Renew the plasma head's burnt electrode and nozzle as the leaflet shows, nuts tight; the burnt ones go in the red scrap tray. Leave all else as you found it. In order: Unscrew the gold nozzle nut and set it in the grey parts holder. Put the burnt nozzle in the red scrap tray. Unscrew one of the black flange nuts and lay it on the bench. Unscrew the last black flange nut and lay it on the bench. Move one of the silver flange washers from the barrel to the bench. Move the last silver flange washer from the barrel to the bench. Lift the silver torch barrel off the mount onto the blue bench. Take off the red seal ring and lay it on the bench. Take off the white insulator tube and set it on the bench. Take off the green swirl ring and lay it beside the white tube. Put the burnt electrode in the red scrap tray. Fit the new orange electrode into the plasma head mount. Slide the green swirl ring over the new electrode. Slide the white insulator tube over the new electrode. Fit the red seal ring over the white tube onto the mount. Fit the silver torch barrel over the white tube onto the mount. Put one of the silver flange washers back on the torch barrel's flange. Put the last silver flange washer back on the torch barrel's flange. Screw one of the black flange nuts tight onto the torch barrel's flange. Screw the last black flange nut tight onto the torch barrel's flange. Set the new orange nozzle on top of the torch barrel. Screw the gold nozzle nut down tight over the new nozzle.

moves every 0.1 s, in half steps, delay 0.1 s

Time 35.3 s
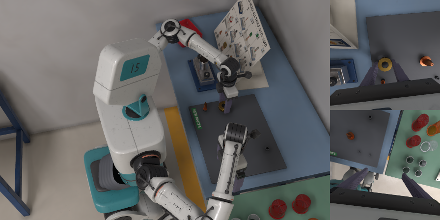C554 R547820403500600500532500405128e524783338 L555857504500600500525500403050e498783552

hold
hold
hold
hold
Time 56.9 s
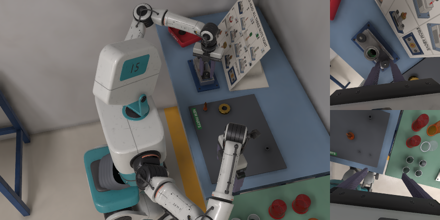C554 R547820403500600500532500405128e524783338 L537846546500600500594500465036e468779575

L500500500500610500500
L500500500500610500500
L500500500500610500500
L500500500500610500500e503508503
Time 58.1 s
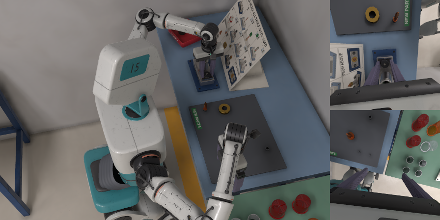C554 R547820403500600500532500405128e524783338 L537846545500600500402500481036e469787577

L500500500500610500500
L500502500500610500500
L500500500500610500500e503504500
L500500500500610500500
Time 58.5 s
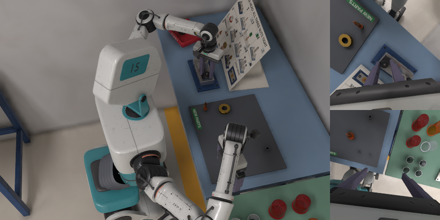C554 R547820403500600500532500405128e524783338 L537846546500600500420500560036e470789578

L500500500500610500500
L500500500502602501500
L500500500500572500500
L500500500500538500464
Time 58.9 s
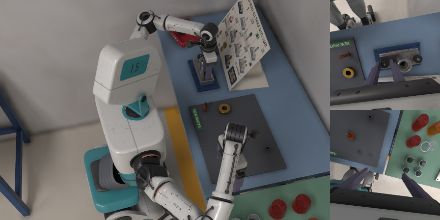C554 R547820403500600500532500405128e524783338 L537846546500600500489500599036e470791578

hold
hold
L500500500500500500500
L502500501500492500500
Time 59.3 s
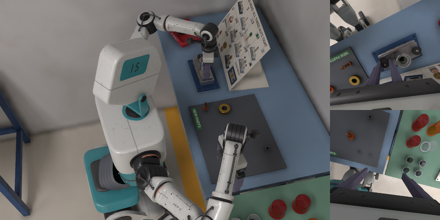C554 R547820403500600500532500405128e524783338 L537846545500600500506500600028e470792578

L502500501500454500500e497486497
L502500501500412500500
L502500501502392501500
L500500503502390501500
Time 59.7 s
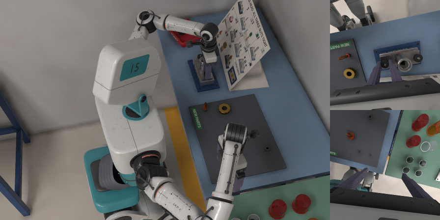C554 R547820403500600500532500405128e524783338 L537846545500600500473500596028e470790578

L500500503500388500500
L500500503502388501500e497488497
L500500503502388501500
L500500503502388501500
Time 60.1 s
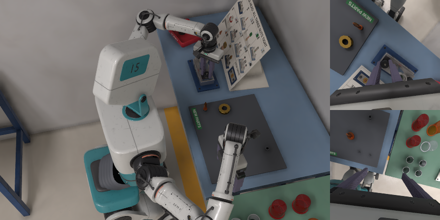C554 R547820403500600500532500405128e524783338 L537846545500600500411500545028e470788577

L500500503502388501500e497486497
L497500503502388501500
L497500503502388501500
L497500503502388501500
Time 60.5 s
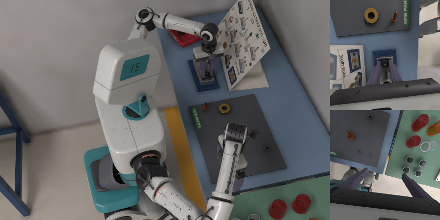C554 R547820403500600500532500405128e524783338 L537846545500600500407500464028e469786577

L497500503500388500500e495484496
L497500503499388502500
L497500503500390503500
L496500502499390502500
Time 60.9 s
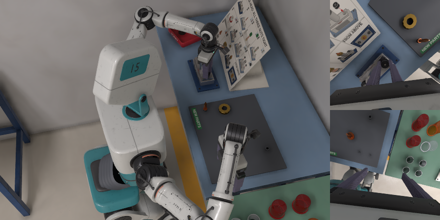C554 R547820403500600500532500405128e524783338 L537846545501600500464500407028e469784576

L496500502500388500500e495486496
L497500500500388500500
L497500500499388502500
L497500500499388502500e498484493
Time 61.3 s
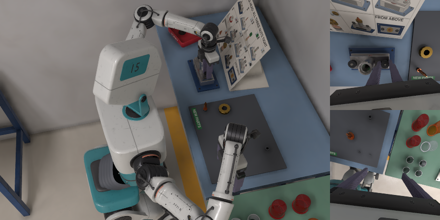C554 R547820403500600500532500405128e524783338 L537846545501600500535500406028e468781575

L497500500500388500500
L497500500500388500500
L497500500499388502500
L498500499500390500500e498482493
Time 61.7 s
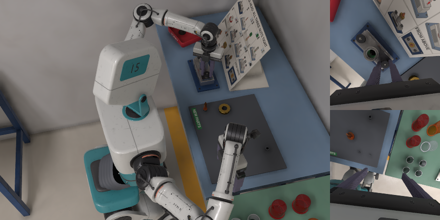C554 R547820403500600500532500405128e524783338 L537846546500600500596500474028e467778574

L498500499500390500500
L498500499499396502500
L498500499500428500500
L500500500500464500510
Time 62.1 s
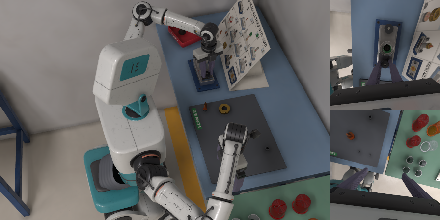C554 R547820403500600500532500405128e524783338 L537846546500600500585500553028e467775573

L500500500499486502508
hold
hold
L500500500
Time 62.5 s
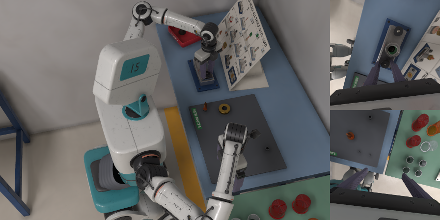C554 R547820403500600500532500405128e524783338 L537846546500600500575500566038e467774573

hold
hold
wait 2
L500500500500546500500e500500500
L500500500500592500500
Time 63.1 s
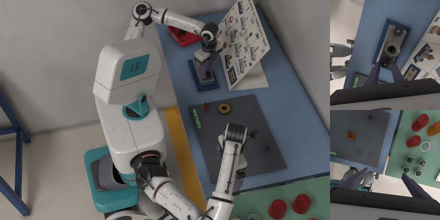C554 R547820403500600500532500405128e524783338 L537846546500600500575500566036e467774573

L500500500500608500500
L500500500500610500500
L500500500500610500500
L500502500500610500500e501512506
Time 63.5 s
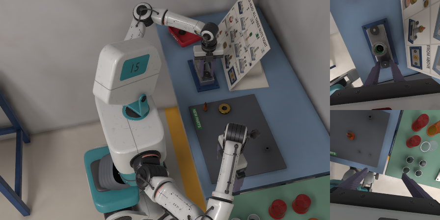C554 R547820403500600500532500405128e524783338 L537846545499600500600501496036e468777574

L500500500498610499500
L500500500498610499500
L500500500500610500500
L500500500500610500500e500508503
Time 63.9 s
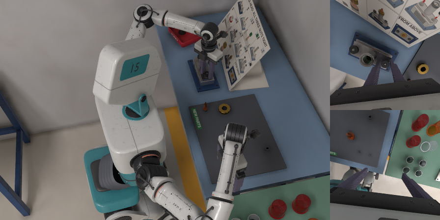C554 R547820403500600500532500405128e524783338 L537846546500600500564500423036e468781575

L502500501500610500500
L500500500500610500500
L500500500500610500500
L500500500500610500500e500508503
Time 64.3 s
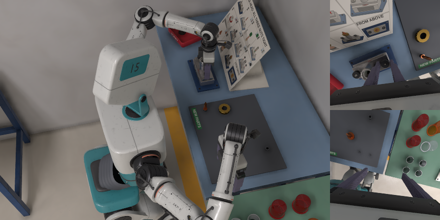C554 R547820403500600500532500405128e524783338 L537846546499600500497500400036e469783576

L500500500500608500500
L500500500500608500500
L500502500500610500500
L500500500500610500500e500508503
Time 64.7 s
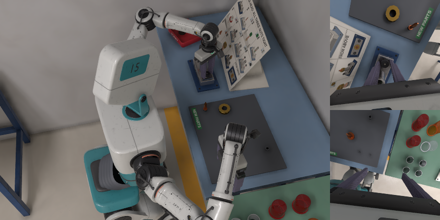C554 R547820403500600500532500405128e524783338 L537846546500600500418500443036e469786577

L500500500499610502500
L500500500499610502500
L500500500500610500500e502506501
L500500500500610500500
